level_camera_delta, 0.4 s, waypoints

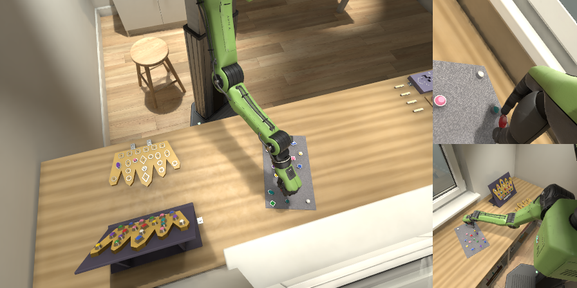R 263 827 187, -9 97 -21, 61 -12 -79, 12, tips 15 28 124, 15 65 125, 6 44 68, -10 41 60. Base. Camera 882, 0 91 42, 100 0 0

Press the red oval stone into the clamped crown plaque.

R412496494484503497488t500508498i501493498m500500497r500501497 B500500500
